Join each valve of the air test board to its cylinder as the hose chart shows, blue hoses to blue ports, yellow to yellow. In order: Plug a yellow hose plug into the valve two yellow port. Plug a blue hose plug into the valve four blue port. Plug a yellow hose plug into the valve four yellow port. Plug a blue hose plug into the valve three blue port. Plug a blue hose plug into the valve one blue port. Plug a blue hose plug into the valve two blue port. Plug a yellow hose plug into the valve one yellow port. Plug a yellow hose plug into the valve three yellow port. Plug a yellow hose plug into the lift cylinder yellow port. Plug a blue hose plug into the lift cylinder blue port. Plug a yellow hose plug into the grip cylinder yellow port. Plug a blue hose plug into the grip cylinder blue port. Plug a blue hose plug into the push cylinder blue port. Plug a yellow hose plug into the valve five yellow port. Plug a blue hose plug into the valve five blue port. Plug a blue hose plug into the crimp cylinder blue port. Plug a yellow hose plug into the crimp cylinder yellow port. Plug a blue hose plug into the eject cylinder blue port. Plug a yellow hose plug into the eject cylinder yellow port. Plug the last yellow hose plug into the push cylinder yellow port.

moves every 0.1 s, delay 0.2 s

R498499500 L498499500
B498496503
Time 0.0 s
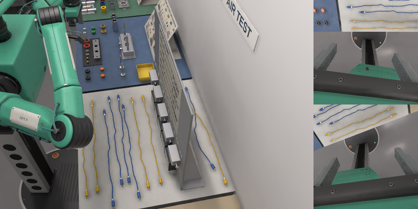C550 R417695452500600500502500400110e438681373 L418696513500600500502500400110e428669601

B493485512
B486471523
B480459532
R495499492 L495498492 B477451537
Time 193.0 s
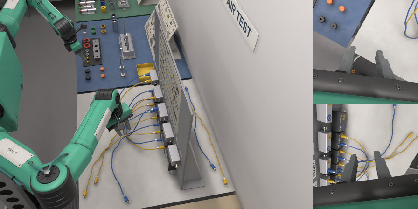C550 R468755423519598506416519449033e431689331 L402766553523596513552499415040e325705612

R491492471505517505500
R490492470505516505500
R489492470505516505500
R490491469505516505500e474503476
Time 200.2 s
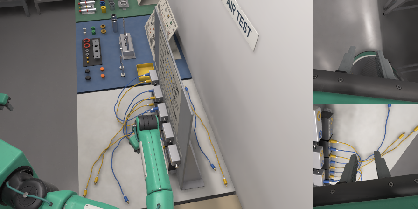C550 R486771413488598517420500440033e504727312 L315793484504596526599500486040e220732463

R500517499e500518501 L499518499e501518501
R499516499e500517501 L499516499e501517501
R499515499e500519502 L500516499e501519501
R499513499e501519502 L499513499e500519500
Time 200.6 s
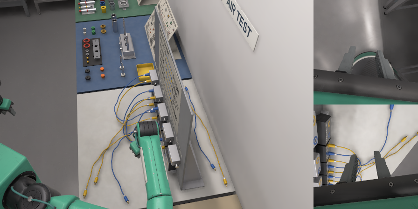C550 R486779413488598517420500440033e504736312 L315801484504596526599500486040e220740463

R500507499 L499507499
hold
hold
R499500499
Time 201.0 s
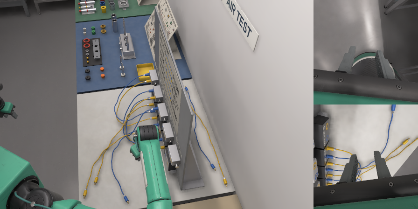C550 R486784413487598517420500440033e504741312 L315806484504596526599500486040e220745463

L500500500
R499499500500500500504
R502499497501501500500
R506499491501502500497
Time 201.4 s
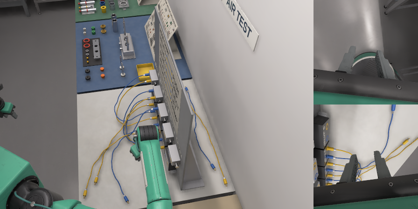C550 R486784413487598517420500440037e504740312 L315806484504596526599500486040e220745463

R510500483503504500500
R514500477504506500500
R520501473505508501500
R525502471507510501500
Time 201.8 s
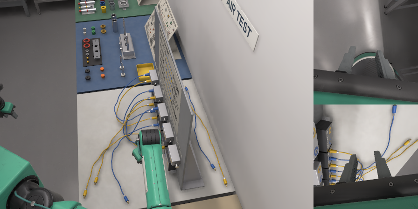C550 R490784407488597521417502444034e501743303 L315806484504596526599500486040e220745463

R529503472508512501500e478518461
R531504473509513501500
R533507476509514501500
R534510479510515501504
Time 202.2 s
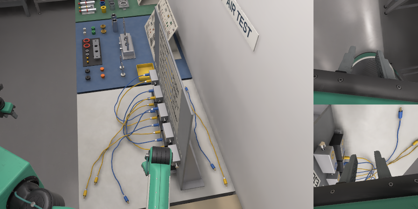C550 R502785396491594534409506459034e493750287 L315806484504596526599499486040e220746463

R534511481510515501500e480512476
R534509483510515501497
R535508486510515501500
R538509489510516501500e489507489
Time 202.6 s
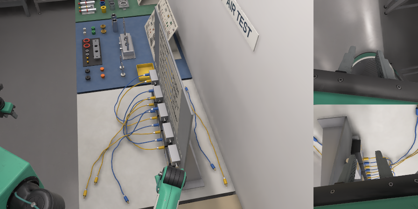C550 R517790389498588548402508480038e484755277 L315806484504596526599500486040e220746463

R538510491510515501500
R539510493510515501500
R540512495510515501500
R539513499510515500500e502504503
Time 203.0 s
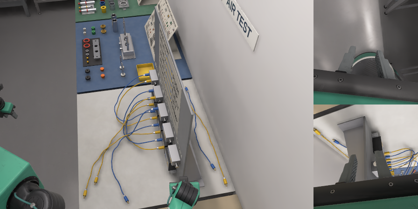C550 R533794385507580559400507503035e481757273 L315806484504596526599500486040e220745463

R539515502509514500500
R539517503509513500500
R537519504508512501500
R534518507507510501500
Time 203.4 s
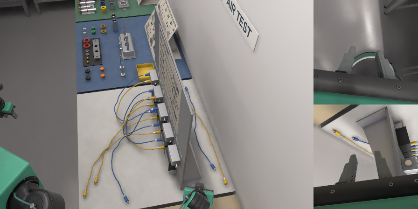C550 R550801386519572567403503524035e483757275 L315806484504596526599500486040e220745463

R532518512505508500500
R530518515503505499500
R529519518
R529521521500500500504
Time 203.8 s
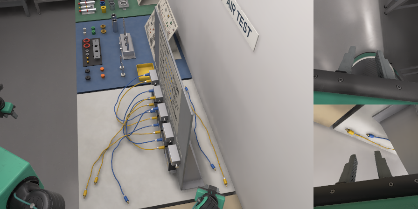C550 R564809390526567570406500535035e490754284 L315806484504596526599500486040e220745463

R526522522
R522522522500500499497
R517521520e518494538 Le501500502
R514520518
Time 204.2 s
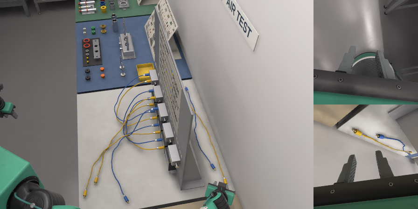C550 R575819399526567570406500535036e500747300 L315806484504596526599500486040e220745463

R510517515
R507512514
R504509510
R503506508
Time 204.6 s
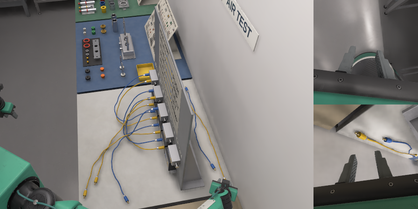C550 R580827406526567570406500535036e504747312 L315806484504596526599500486040e220745463

R502503505
hold
hold
hold
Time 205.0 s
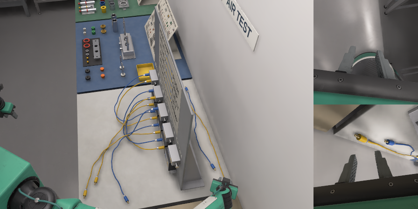C550 R582829409526567570406500535036e505748316 L315806484504596526599500486040e220745463

hold
hold
R498497500
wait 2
R499499500
hold
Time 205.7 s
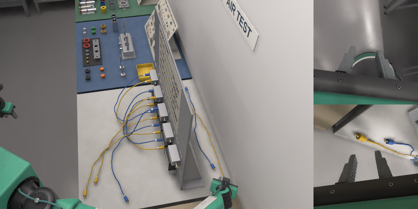C550 R581829409526567570406500535036e505748316 L315806484504596526599500486040e220745463

R500499501
R502502504
R504507507500500500503
R505512510500499501500
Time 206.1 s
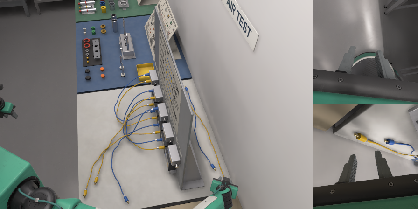C550 R582829410526567570406500535036e506748317 L315806484504596526599500486040e220745463

R506515510500499501495
R505516508
R504515505
R502513502500500499500
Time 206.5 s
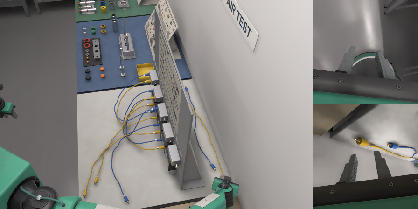C550 R585836414524567570406499534034e507752325 L315806484504596526599500486040e220745463

R500511501
R499508501
R499504502
R499502501
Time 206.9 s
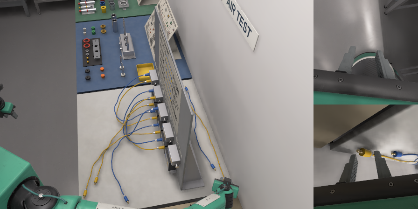C550 R585841415525567570406500534034e507756329 L315806484504596526599500486040e220745463

hold
hold
R499498499500500500466
hold
hold
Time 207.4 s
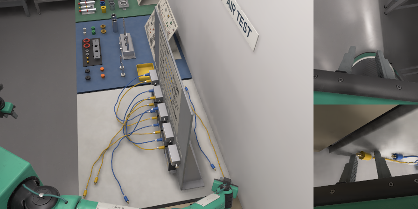C550 R585842415525567570406500534034e507756329 L315806484504596526599500486040e220745463

hold
hold
hold
R498493498
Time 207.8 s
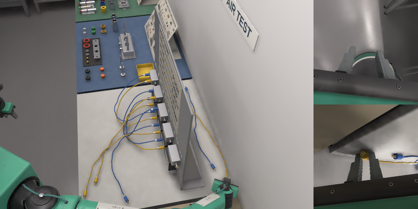C550 R585842415525567570406500534014e507756329 L315806484504596526599500486040e220745463

R497486496
R498479494
R498473493
R498466490
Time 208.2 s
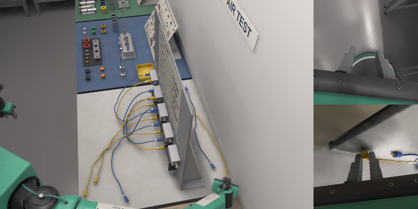C550 R585838414525567570406500534014e507753326 L315806484504596526599500486040e220745463

R497460488
R497455484
R497453483
R497452484
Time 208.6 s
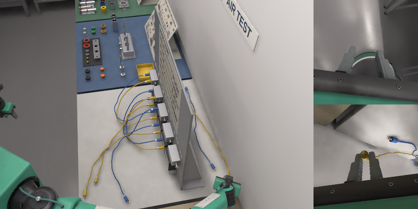C550 R585824410525567570406500534014e505747316 L315806484504596526599500486040e220745463

R496450485
R496451484
R496451483
R497451484
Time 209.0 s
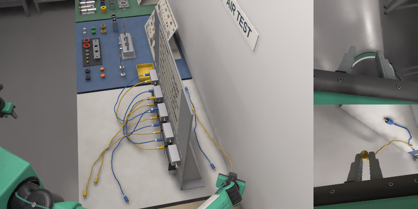C550 R584804403525567570406500534014e501746304 L315806484504596526599500486040e220745463

R498450486
R498451486
R496453487
R494452487499499500500
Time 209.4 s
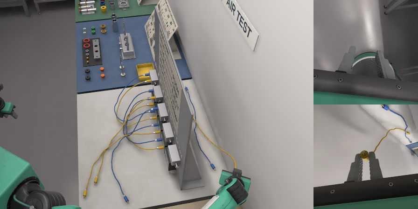C550 R583784397525567570406500534014e498748298 L315806484504596526599500486040e220745463

R493449487499498500500
R493449486499498500500
R494449486499498501500
R493450487499498501500
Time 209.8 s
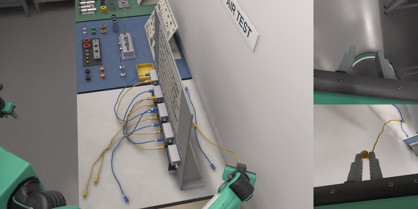C550 R582764391524568570405500532014e498748296 L315806484504596526599500486040e220745463

R493451489498497500500
R493450489498497500500
R495450490498497500500
R494449490498497500500
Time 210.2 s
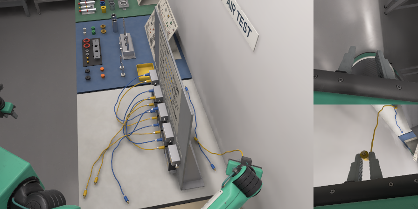C550 R580744386521570569404500529014e499744299 L315806484504596526599500486040e220745463

R493451490498497501500
R491451489498498501500e504476515
R489451489498498500500 Le500500501
R487452489498497500500e500474513
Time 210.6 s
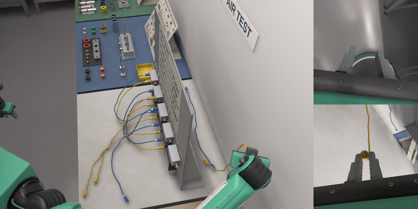C550 R578724381517571568403500525014e502736306 L315806484504596526599500486040e220745463

R486454490
R487456491499498500500
R487463491499498500500
R486468493499498500500
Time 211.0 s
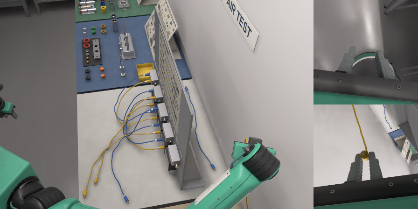C550 R573705377515573567402500522014e502725312 L315806484504596526599500486040e220745463

R485471494
R485474495499499500500
R486477494
R488482495
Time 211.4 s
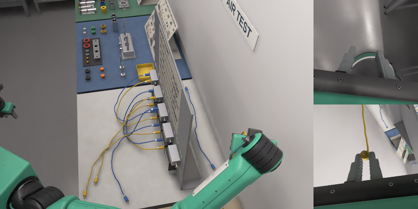C550 R568692374513574566402500520014e501718315 L315806484504596526599500486040e220745463

R489485496
R491489497
R493492497
R495495498
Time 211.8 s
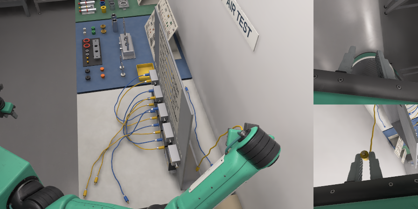C550 R564685372513574566402500519014e500715316 L315806484504596526599500486040e220745463

R497497498
hold
hold
hold
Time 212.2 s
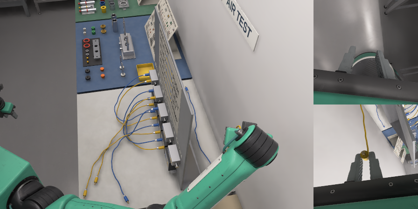C550 R563684372513574566402500519014e500715316 L315806484504596526599500486040e220745463

hold
hold
hold
R498499500
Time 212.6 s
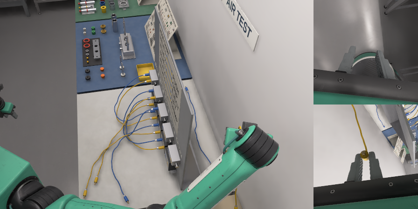C550 R563684372513574566402500519014e500715316 L315806484504596526599500486040e220745463

hold
R498499499
hold
hold
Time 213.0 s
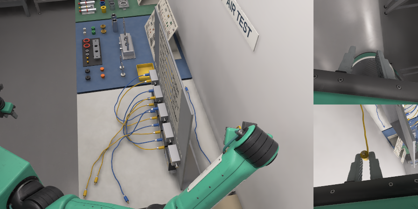C550 R563684372513574566402500519014e500715316 L315806484504596526599500486040e220745463

hold
hold
hold
hold
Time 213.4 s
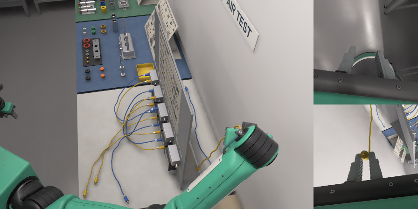C550 R563684372513574566402500519014e500715315 L315806484504596526599500486040e220745463

hold
hold
hold
hold
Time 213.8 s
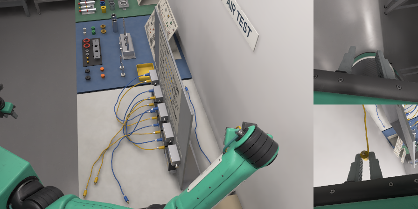C550 R563684372513574566402500519014e500715315 L315806484504596526599500486040e220745463

hold
hold
hold
hold
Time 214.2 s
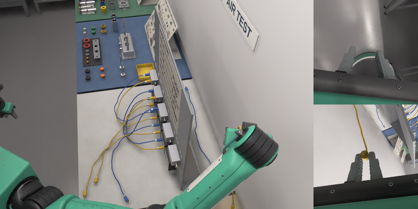C550 R563684372513574566402500519014e500715315 L315806484504596526599500486040e220745463

hold
hold
hold
hold
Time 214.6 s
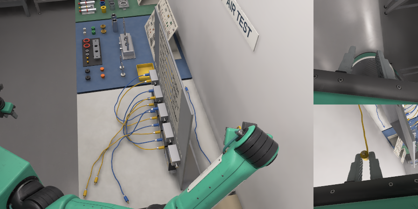C550 R563684372513574566402500519014e500715315 L315806484504596526599500486040e220745463

hold
hold
hold
hold
